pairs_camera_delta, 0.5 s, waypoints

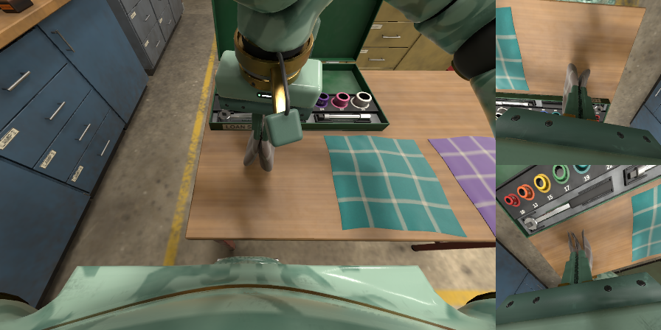R 45 -149 335, -3 61 79, 98 16 -8, 3. L 24 -57 285, 1 38 93, -99 -15 8, 4. Base. Head 0 60. Camera 382, 0 -50 -87

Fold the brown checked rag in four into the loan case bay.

R: position x=+9 y=-25 z=-9 rotation rx=+0.7 ry=+7.7 rz=+17.8 grip=-3 | L: position x=-25 y=-34 z=-2 rotation rx=+0.6 ry=+7.9 rz=+17.8 grip=+2 | base forward=+0 left=+0 turn_left=+0.0
